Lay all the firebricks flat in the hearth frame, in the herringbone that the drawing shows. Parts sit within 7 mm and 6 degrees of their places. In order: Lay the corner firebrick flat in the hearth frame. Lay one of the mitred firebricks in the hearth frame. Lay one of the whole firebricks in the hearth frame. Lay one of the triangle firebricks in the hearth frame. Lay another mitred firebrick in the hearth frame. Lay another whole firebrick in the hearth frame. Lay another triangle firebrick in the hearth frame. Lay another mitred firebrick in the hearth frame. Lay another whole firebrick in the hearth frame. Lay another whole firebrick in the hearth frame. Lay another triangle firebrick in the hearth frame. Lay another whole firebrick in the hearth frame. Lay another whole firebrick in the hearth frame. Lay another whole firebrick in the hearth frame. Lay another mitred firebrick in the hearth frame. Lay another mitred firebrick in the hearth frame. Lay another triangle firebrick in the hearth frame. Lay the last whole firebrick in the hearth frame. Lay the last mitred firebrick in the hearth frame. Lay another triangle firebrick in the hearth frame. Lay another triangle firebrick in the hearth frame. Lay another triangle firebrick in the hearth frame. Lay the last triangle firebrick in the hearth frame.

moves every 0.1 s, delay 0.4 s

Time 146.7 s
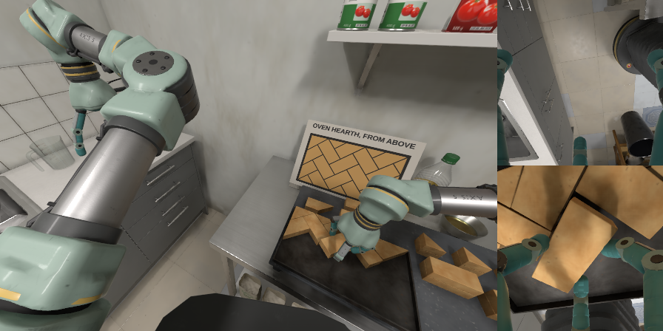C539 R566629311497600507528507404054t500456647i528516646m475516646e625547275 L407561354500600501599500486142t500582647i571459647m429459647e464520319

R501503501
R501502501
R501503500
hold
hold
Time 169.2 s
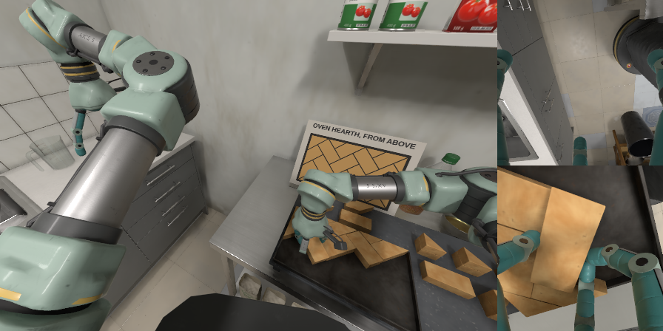C539 R541632319507600501401508492036t500447647i514508643m499510645e603559297 L407561354500600501599500486142t500582647i571459647m429459647e464520319

Rt500484500i528516503m459517502
Rt500493500i519511501m469513501
Rt500501500m481508500
Rt500505500m480508500
Rt500507500m479509499
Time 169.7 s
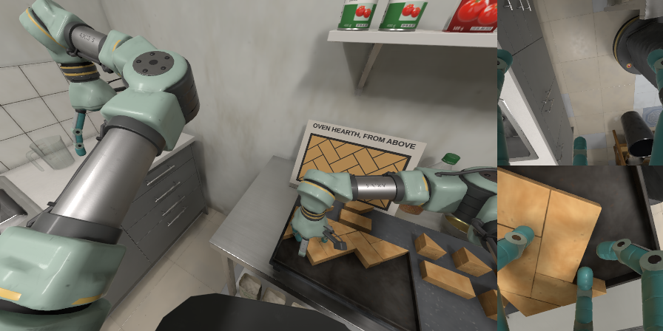C539 R541632319508600501401508492066t500436647i530518646m482516646e603559298 L407561354500600501599500486142t500582647i571459647m429459647e464520319

Rt500507500m477510499
R498499502t500507500m476511498
Rt500506500m474511498
R498497503t500506500m472512497
R498495503m471513497
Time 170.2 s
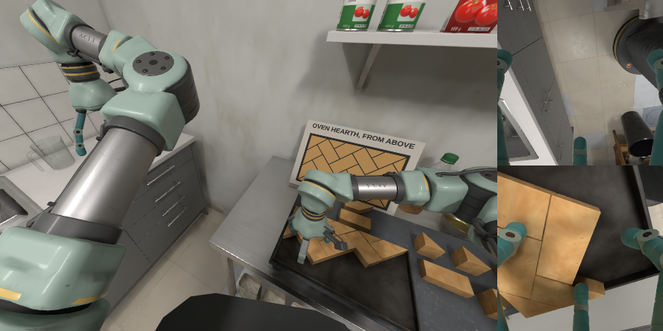C539 R546635322508600501401508493095t500433647i549528647m463523646e607562301 L412565360500600501599500485142t500582647i571459647m429459647e469523324

R498492504m470513497e497492502
R498489504m470513496
R498487500m502500500
R499485498m516494503
R500486497m518492503
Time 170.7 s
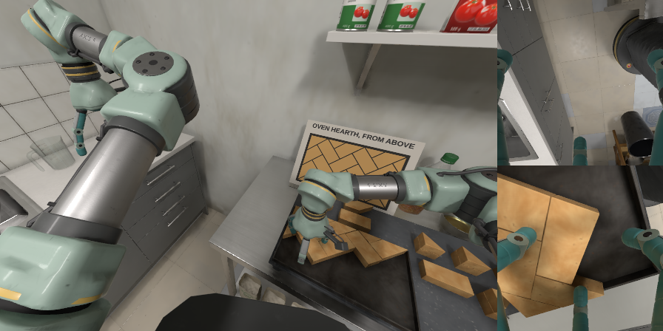C539 R546635322508600501401508492093t500442647i549528647m458525646e607562302 L412565360500600501599500485142t500582647i571459647m429459647e469524325

R501487498
R501489499
hold
hold
hold
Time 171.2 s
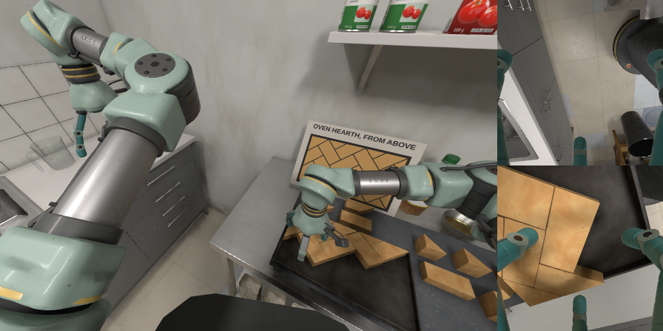C539 R540627318508600501401508492100t500443647i549528647m447530646e603555297 L407562354500600501599500486142t500582647i571459647m429459647e465520319

hold
hold
R500493498
R502489498t500501500i499499500m502499500
R509484498t500499500i496498500m505498500
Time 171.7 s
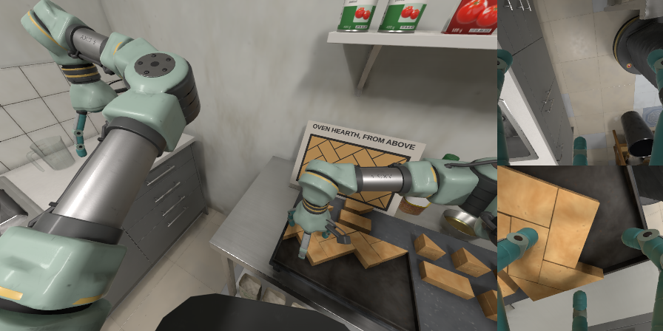C539 R540626319508600501401508492098t500443647i549528647m450528646e603554297 L407562354500600501599500486142t500582647i571459647m429459647e465520319

R519483497500499500500t500504500i491495500m510495500
R533486497500498500500i498499500m503499500
R547492497500497501500i497498500m503498500
R558496496500496501500t500502500
R566497495500496502500t500503500i496497500m504497500
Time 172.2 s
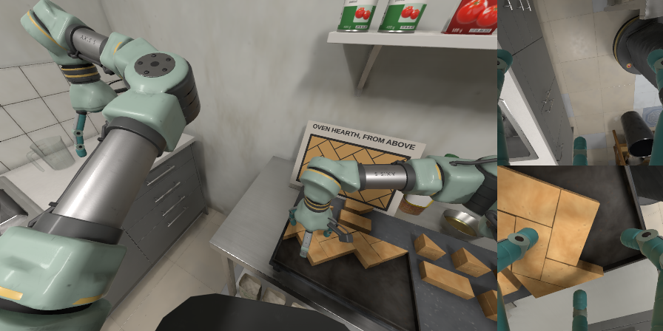C539 R542623319508600501401508492094t500443647i547527647m453527646e603552297 L407562354500600501599500486142t500582647i571459647m429459647e465520319

R570497494500495502500t500504500
R572497494500495502500t500508500i496498500m504497500
R573497495500495501500t500505500i496498500m504498500
R573497497500495501500t500508500i496498500m504498500
R572497497500495501500t500505500i496498500m504498500
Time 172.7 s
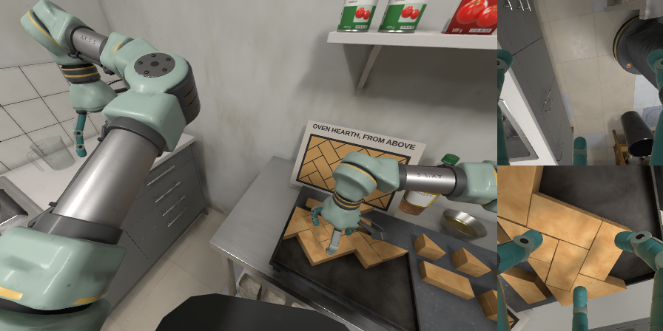C539 R562620318506600501401506487080t500450647i541523647m459523646e620549282 L407562354500600501599500486142t500582647i571459647m429459647e465520319

R571497496500495502500t500505500i496497500m504498500
R572498494500495502500t500505500i496497500m504498500
R572498493500495502500t500505500i496497500m507496500e517499459
R570499493500495501500t500505500i495498500m504498500
R567499495500496501500t500506500i495498500m504498500
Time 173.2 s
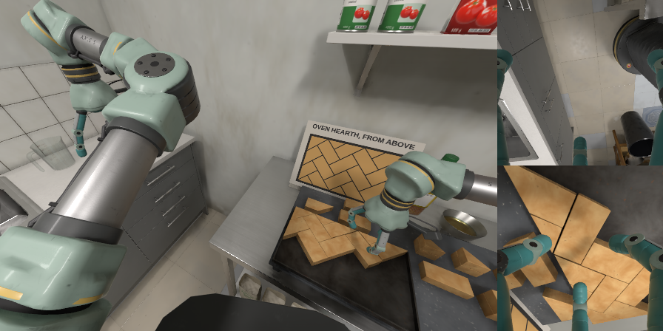C539 R586620317503600501402504481067t500459647i536521647m464521646e631549266 L407562354500600501599500486142t500582647i571459647m429459647e464520319

R560498496500496501500t500506500i495498500m504498500
R555497498500496500500t500506500i495497500m504498500
R548497498t500505500i496497500m504498500
R542497498500497499500t500504500i495497500m504498500
R535501498t500503500m504498500
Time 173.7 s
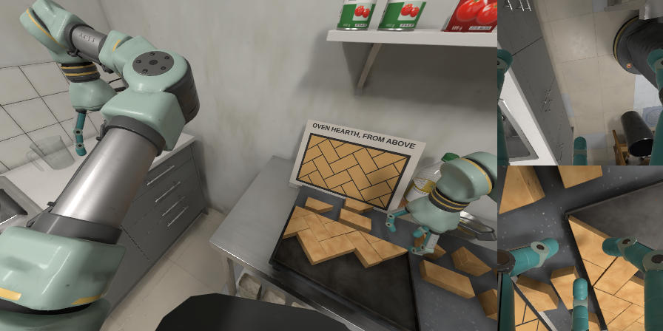C539 R615619315500600501403501475051t500468647i529517647m471517646e639548248 L407561355500600501599500486142t500582647i571459647m429459647e464520319

R529505498500498499500t500502499i498499499m502499499
R519510498t500506498i494496497m506496498
R511512499t500501500i499500500m501499500
R504511499t500499501
R500508499
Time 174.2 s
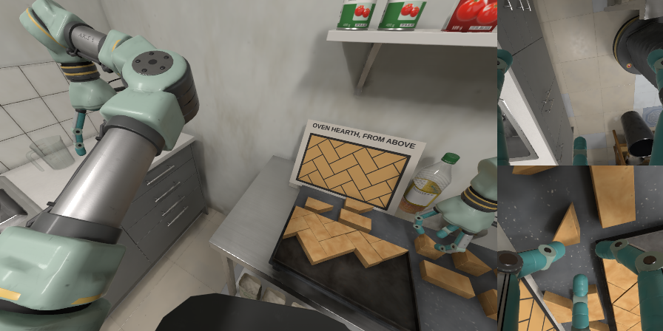C539 R631619315500600501404501471038t500474647i523513647m476514646e640549244 L406561355500600501599500486142t500582647i571459647m429459647e464520319

R498504499
Ri501500500
hold
hold
hold
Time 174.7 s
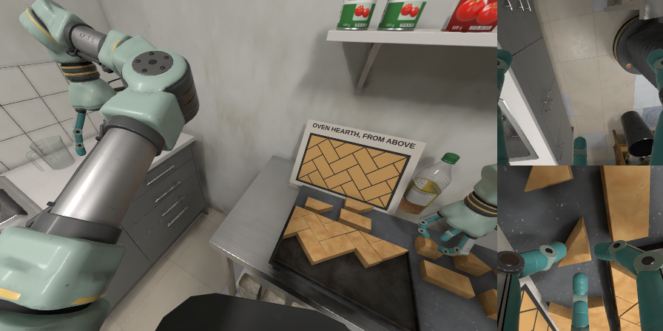C539 R634623315501600501404501470035t500474647i522513646m478513646e640551244 L406561355500600501599500486142t500582647i571459647m429459647e464520319

hold
hold
R498498499
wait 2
R498499500
R498502500
R498504501
R498506502500501501500
R498506502
R498506501
R499506500
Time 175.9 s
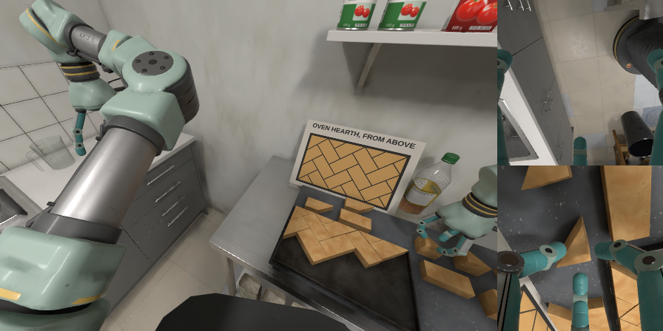C539 R634624315501600501405501470036t500474647i523513646m478513646e640551245 L406561355500600501599500486142t500582647i571459647m429459647e464520319

R499506500
R499506499
R499506500
R499504499
hold
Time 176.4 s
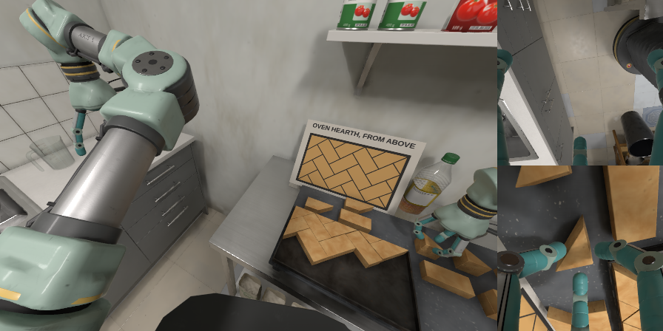C539 R633627316500600501404500471036t500474647i523513646m478513646e640552246 L406561355500600501599500486142t500582647i571459647m429459647e464520319

R499500499
hold
hold
Rt500506500i496498501m503498501
Ri496498501
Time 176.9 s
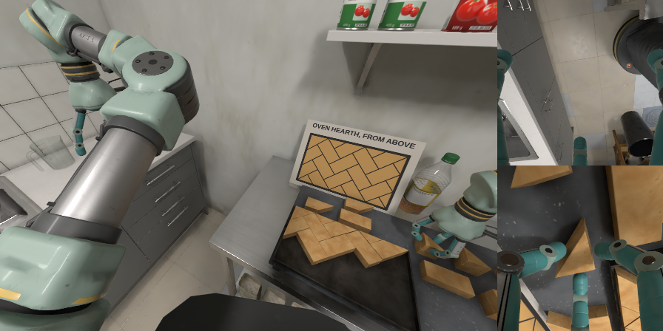C539 R633629316500600501404500471036t500474647i523513646m478513646e639553246 L406561355500600501599500486142t500582647i571459647m429459647e464520319

Rt500506500i496498500m504498500
Rt500506500i494497500m505497500
Rt500500499i498499499m505497499
Rt500502499i498498499m501499499
Rt500506497i493495496m505497497
Rt500510497i489493495m509495496
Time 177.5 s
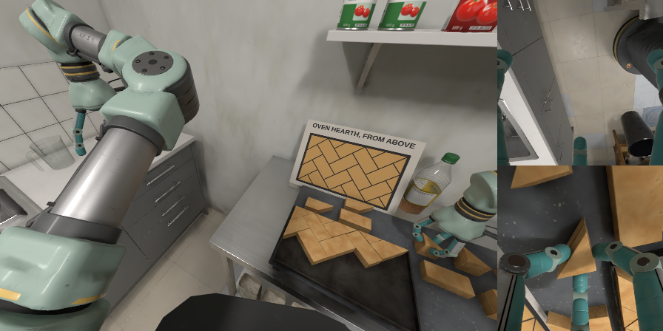C539 R634629316500600501404500471028t500480647i520512647m481511647e639553246 L406561355500600501599500486142t500582647i571459647m429459647e464520319

Rt500508497i491494496m508496497
hold
hold
Rm507495497
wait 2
R498494499
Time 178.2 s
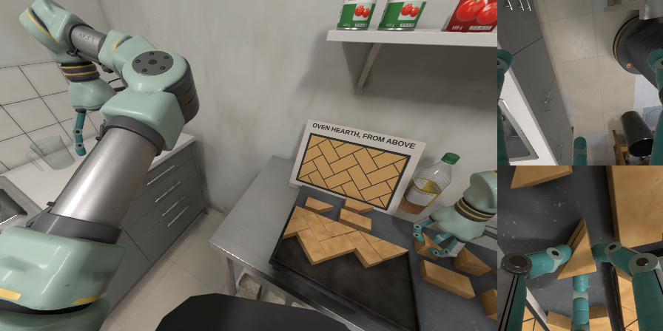C539 R633629316500600501404500471025t500481647i518511647m482510647e639553246 L406561355500600501599500486142t500582647i571459647m429459647e464520319

R498490499
R498483499
R497478499500501499500
R492478497500505499500
R487482495500510499500
R482489492500516500500e500495498
R478494490500520500500
R476497488500523500500t500509496i490493495m509494495
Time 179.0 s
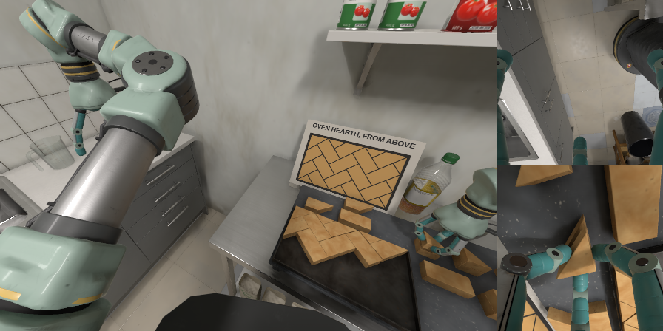C539 R633625316500600501404500471025t500481647i518511647m482510647e639551246 L406561354500600501599500486142t500582647i571459647m429459647e464520319

R474497488500524500500i489492495m510493495
R473498487500525500500t500510496i488492494
R472498487500525500500
R473499488500524500500
R475499489500523500500i489492494
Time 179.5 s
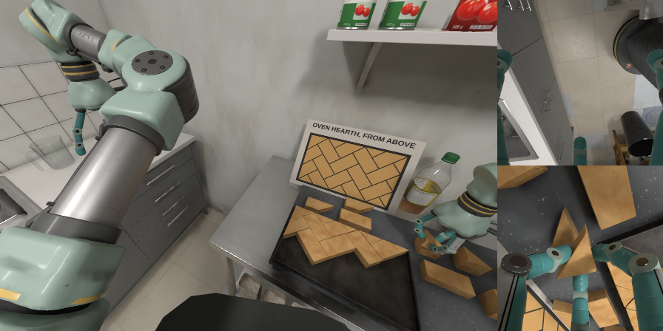C539 R630624315501600501400501493024t500481647i518511647m482510646e643552245 L410563356500600501599500486142t500582647i571459647m429459647e467522320

R477499490500521501500
R479499491500520501500
R482498492500517500500
R484499492500515500500
R487502493500513500500
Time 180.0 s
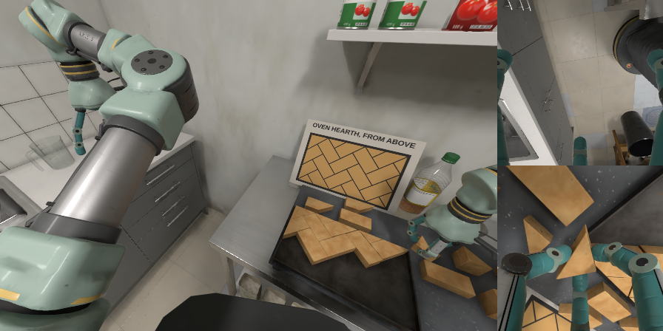C539 R622624311501600501402501521024t500481647i518511647m482510646e644553244 L410563356500600501599500486142t500582647i571459647m429459647e467522320

R488506495500511500500
R492509496
R495511498500504500500
R498509498
R499507499
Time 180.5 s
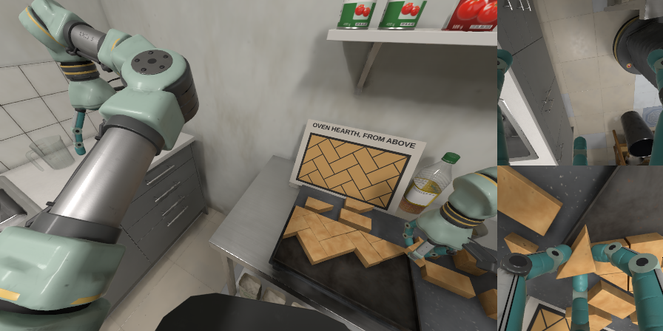C539 R616624309501600501409501542024t500481647i518511647m482510646e644554243 L410563356500600501599500486142t500582647i571459647m429459647e467522320

hold
hold
Ri490491495
hold
hold
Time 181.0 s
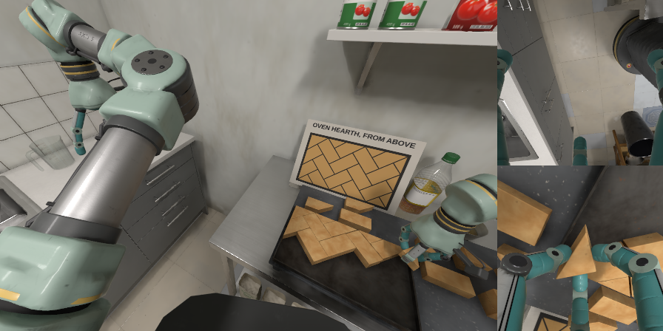C539 R614628308501600500412501548024t500481647i518511647m482510646e644555244 L410563356500600501599500486142t500582647i571459647m429459647e467522320

R500500499
R501502500
R502503500
R501504500
R500504500
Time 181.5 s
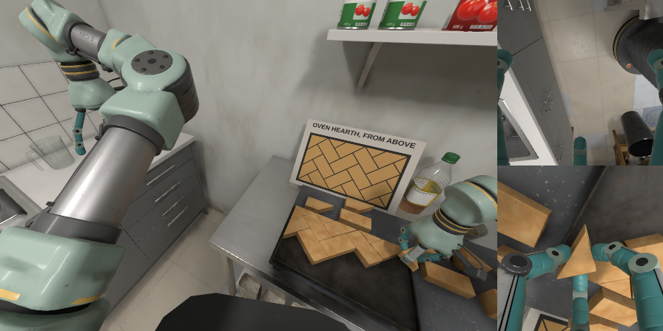C539 R614629308501600501412501548024t500481647i518511647m482510646e644555244 L410563356500600501599500486142t500582647i571459647m429459647e467522320

R500504500
R500503501
R500502501
R500502501
R500502501
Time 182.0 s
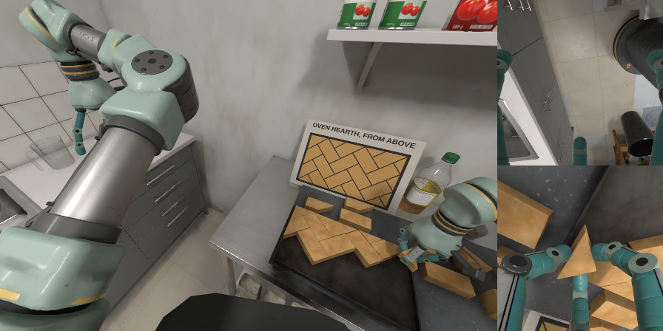C539 R615631308501600500412501548024t500481647i518511647m483510646e644556244 L410563356500600501599500486142t500582647i571459647m429459647e467522320

hold
hold
hold
R498499499
hold
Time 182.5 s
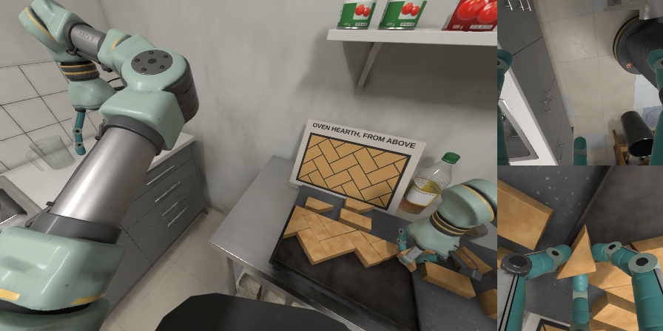C539 R616632309501600500412501548024t500481647i518511647m483510646e643557245 L410563356500600501599500486142t500582647i571459647m429459647e467522320

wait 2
Rt500505498i495496498m505496498
Rt500501500i499500500m501500500
Rt500498500i501501500m499501500
Rt500497500i502501500m498501500
Rt500496499i503501499m496502499
Rt500494500i505502500m495503500
Rt500495500i503502500m497502500
Rt500497500i502501500
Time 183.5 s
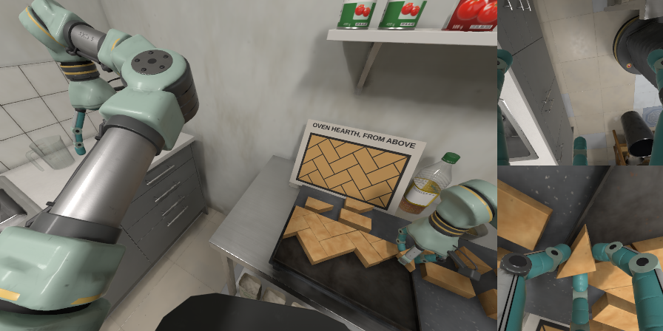C539 R615633309501600501412501548027t500479648i519512647m482511647e643557245 L410563356500600501599500486142t500582647i571459647m429459647e467522320

Rm499500500
hold
hold
hold
R499496499
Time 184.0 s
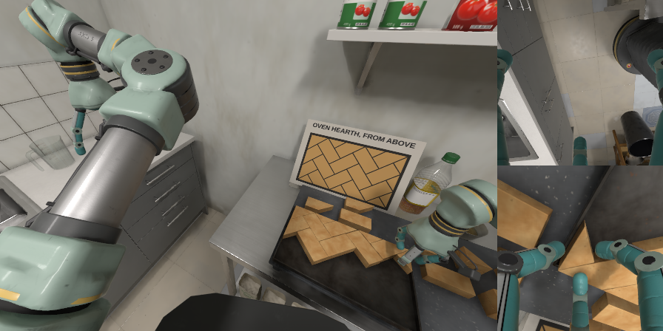C539 R615633309501600501412501548038t500473647i524514647m477513646e643557245 L410563356500600501599500486142t500582647i571459647m429459647e467522320

R498492499
R498487499
R497483498
R498482498e499491502
R498483498
R499487499
R499490499
hold
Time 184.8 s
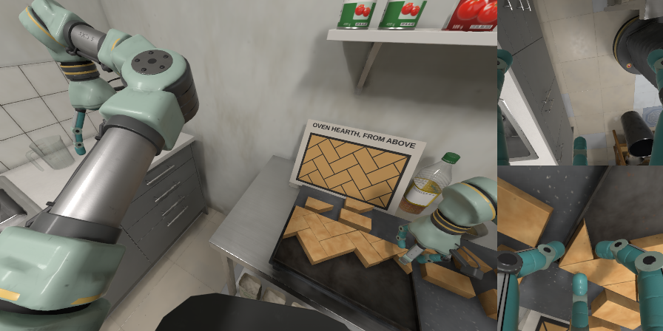C539 R615629309501600501412501548038t500473647i524514647m477513646e644556245 L410563356500600501599500486142t500582647i571459647m429459647e467522320

hold
hold
R499498499
hold
hold
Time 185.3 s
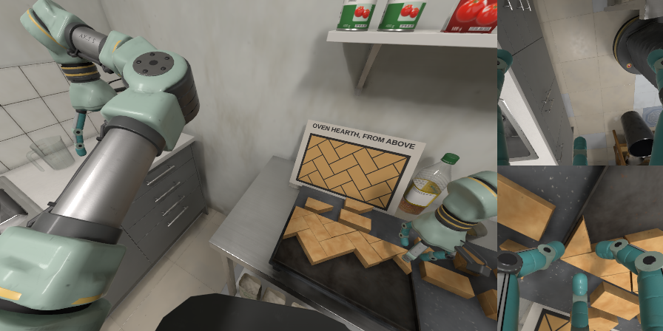C539 R612624308501600500412501548038t500473647i524514647m477513646e640552243 L407561355500600501599500486142t500582647i571459647m429459647e464520319

R499493499
R499489499500499500500m499501501
R501486498501496499500
R503487497501492499500t500498500i502501500m498501500
R505491495501487499500
R507495493501482499500t500497500i503502500m498502500
R509497492501478499500
R510498490500475498500t500497500i503502500m497502500
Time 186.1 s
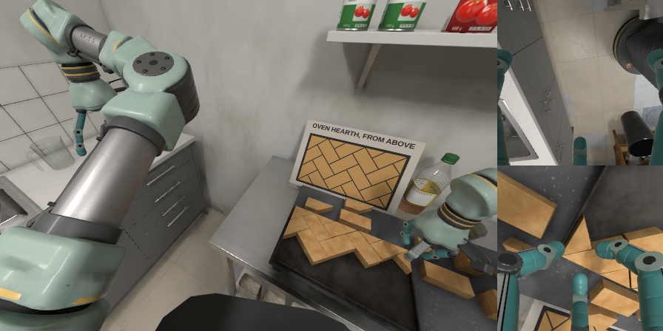C539 R612622308501600501412501547039t500473647i524514647m476514647e640552243 L407561355500600501599500486142t500582647i571459647m429459647e464520319

R511498490500474498500
R511498490500473497500t500497500i503501500m497501500
R511498491501473497500i502501500m498501500
R512498491501473498500t500497500i503501500m497502500
R512498491500473498500t500497500i502501500
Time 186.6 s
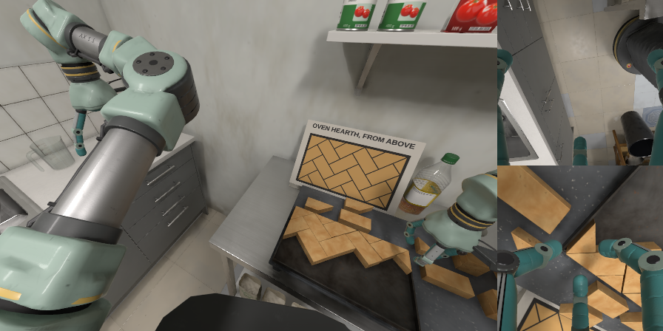C539 R615620305502600502403502523047t500469647i527516647m473516647e641551238 L407561355500600501599500486142t500582647i571459647m429459647e464520319

R511499490500473498500t500497500i502502500m497502500
R511499490500474498500t500497500i502502500
R510499490500473498500t500497500i503502500m497501500
R510498490500473498500m498501500
R510498489500473498500t500497500i503501500m497502500
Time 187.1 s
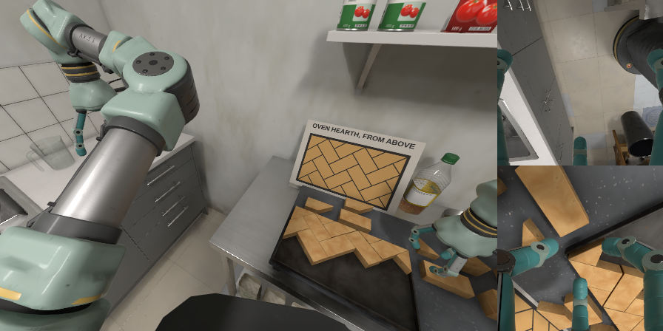C539 R620620302504600504401504489055t500464647i531517647m469518647e642552233 L406561355500600501599500486142t500582647i571459647m429459647e464520319

R510498489500473498500i502501500
R511498489500474498500t500497500i503502500m497502500
R511499490499474498500
R510499490499474498500t500497500i503502500m497501500
R510499491499475498500m498501500
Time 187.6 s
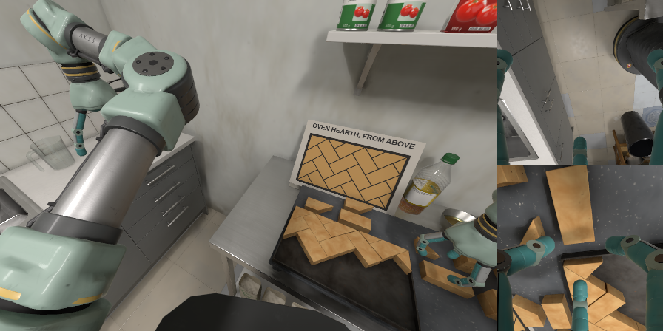C539 R624620299505600505411507456063t500460647i534520647m466520647e643553227 L406561355500600501599500486142t500582647i571459647m429459647e464520319

R509499491500476499500t500497500i503501500m497501500
R509499492500478499500m498501500
R508500493500480500500t500498500i502501500m498501500
R507504494500483500500
R506510495500486500500
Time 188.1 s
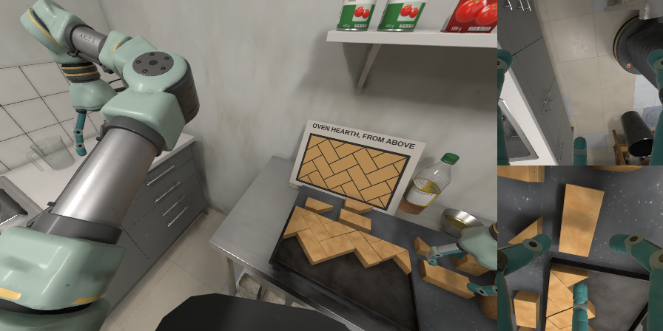C539 R628621295505600506430508429071t500457647i537522647m463522647e643554223 L406561355500600501599500486142t500582647i571459647m429459647e464520319

R504516496
R503521497
R501521497
R500518498500499500500
R499512498
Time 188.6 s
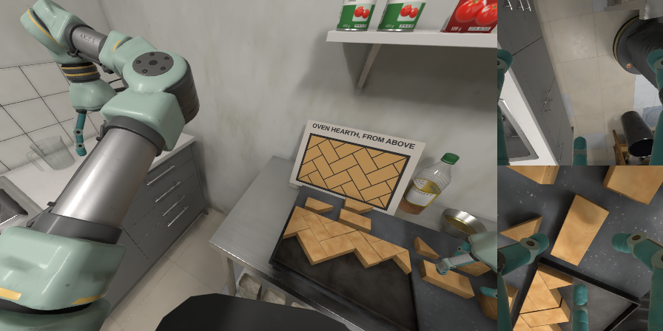C539 R631622293503600507448508415075t500455647i539523647m461522647e643555220 L406561355500600501599500486142t500582647i571459647m429459647e464520319

R498507499
R498503499
R498501499
hold
hold
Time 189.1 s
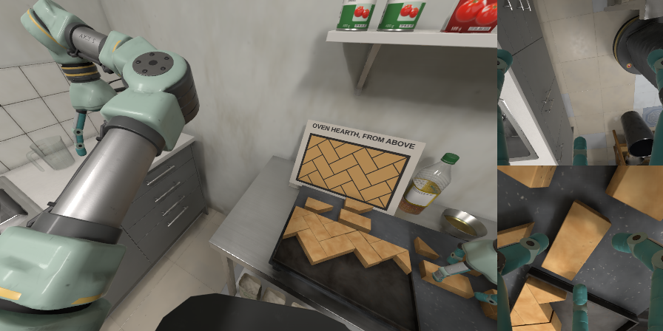C539 R632629292503600507452508413075t500455647i540523647m461522647e643556220 L406561355500600501599500486142t500582647i571459647m429459647e464520319

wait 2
R498501499
R498503499500499499500
R497505499
R497505500
R498506500
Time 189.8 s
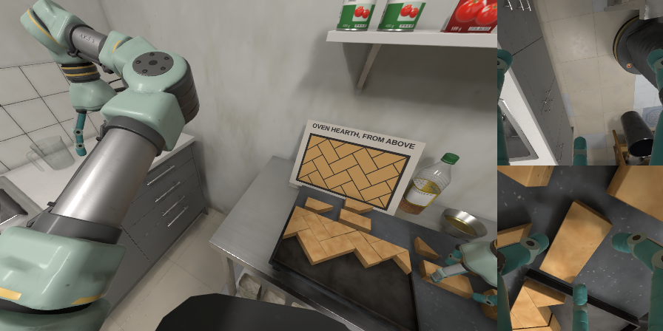C539 R632631292503600507452508413075t500455647i540523647m461522647e643556221 L406561355500600501599500486142t500582647i571459647m429459647e464520319

R498506500
R499506499
R499507499
R499507499
R499507499
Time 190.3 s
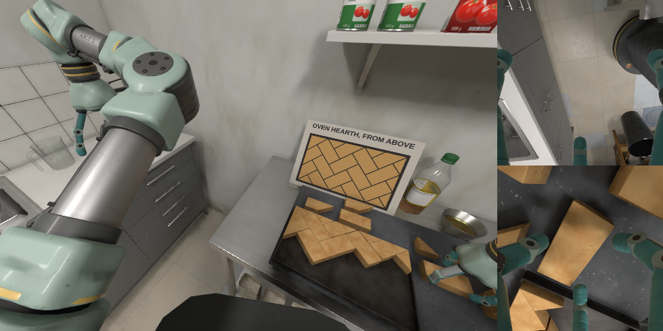C539 R631633292504600507453508412075t500455647i540523647m461522647e643556221 L406561355500600501599500486142t500582647i571459647m429459647e464520319

hold
hold
hold
hold
hold
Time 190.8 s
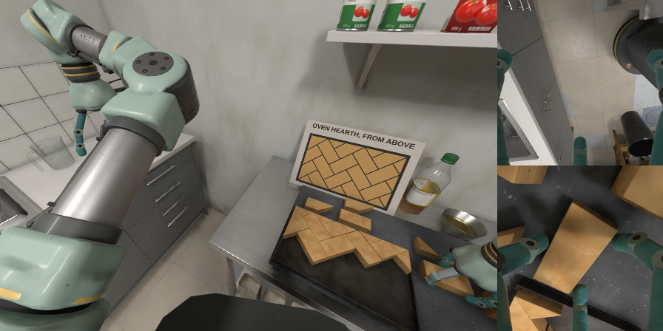C539 R631636292504600507453508412075t500455647i540523647m461522647e643556222 L406561355500600501599500486142t500582647i571459647m429459647e464520319

Rt500509500i492496500m507496500
Rt500512500i489494500m511494500
Rt500509500i489494500m511494500
Rt500502499i499498499m502498499
Rt500506497i495495497m505496497
Rt500510497i491493496m509493496
